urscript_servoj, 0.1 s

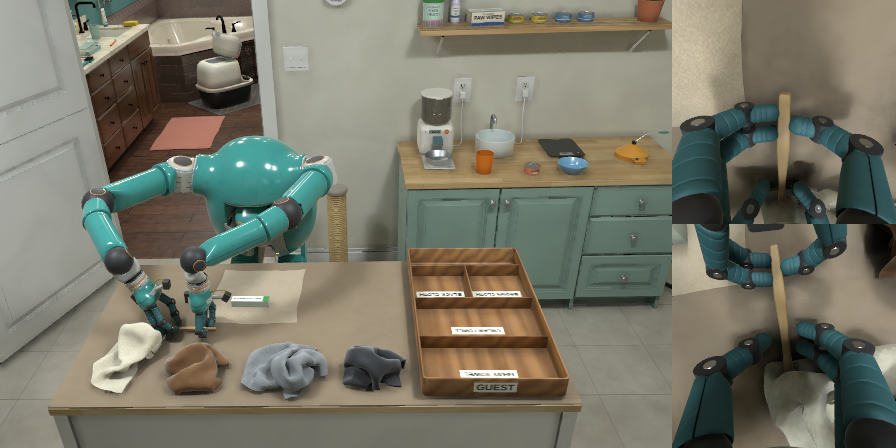R joints 115 62 -85 75 124 -65 31, 629 -126 825, 1 50 -87, 100 -2 0, 25, tips 0 -22 146, 12 20 147, -12 21 147. L joints 125 21 -89 46 -77 84 52, 625 -39 799, 0 0 -100, 100 3 0, 8, tips 0 13 129, 12 -12 130, -12 -12 130. Torso joints 337. Base. Camera 1940 464 1878, -87 -9 -48, -8 100 -3
servoj([2.0136, 1.0828, -1.4870, 1.3019, 2.1661, -1.1270, 0.5391]) # right
rq_move(204) # right
set_thumb([0.000, -0.022, 0.146]) # right
set_index([0.012, 0.020, 0.147]) # right
set_middle([-0.012, 0.021, 0.147]) # right
servoj([2.1854, 0.3684, -1.5450, 0.7949, -1.3518, 1.4654, 0.9118]) # left
rq_move(239) # left
set_thumb([0.000, 0.013, 0.129]) # left
set_index([0.012, -0.012, 0.130]) # left
set_middle([-0.012, -0.012, 0.130]) # left
set_torso([0.337])
set_base([0.000, 0.000, 0.0000])

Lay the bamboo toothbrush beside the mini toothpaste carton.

set_index([0.012, 0.021, 0.147]) # right
set_middle([-0.012, 0.021, 0.146]) # right
rq_move(255) # left
set_thumb([0.000, 0.009, 0.126]) # left
set_index([0.012, -0.008, 0.128]) # left
set_middle([-0.012, -0.007, 0.128]) # left
